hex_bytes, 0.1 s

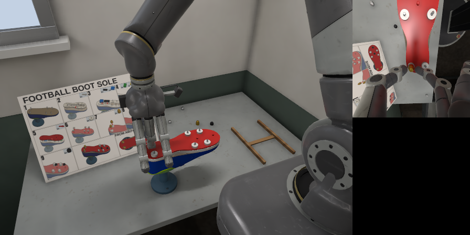R -87 459 530, 0 100 0, 26 0 -97, 18, tips 0 -22 176, 30 125 157, 0 20 178, -30 125 157. Base. Camera 656, -1 59 81, 100 2 0

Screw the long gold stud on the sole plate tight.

800800800800800800E15800800800800800800800800800800800800800800800
